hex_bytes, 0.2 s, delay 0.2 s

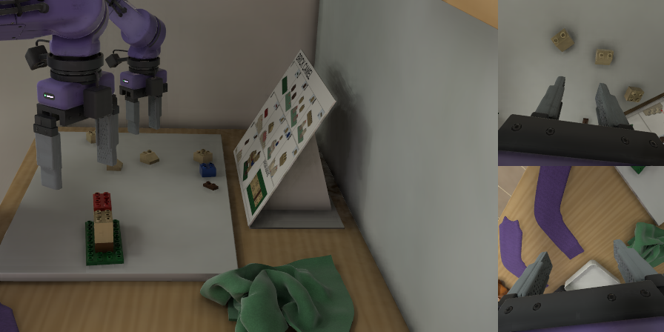R -207 381 942, 0 100 0, 53 0 85, 94. L -206 541 1594, 0 100 -1, 69 0 72, 48. Base. Camera 662, 2 37 93, 100 -5 0

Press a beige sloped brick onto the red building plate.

80080080080080080000081F8328E27FE8037D97DB800800800
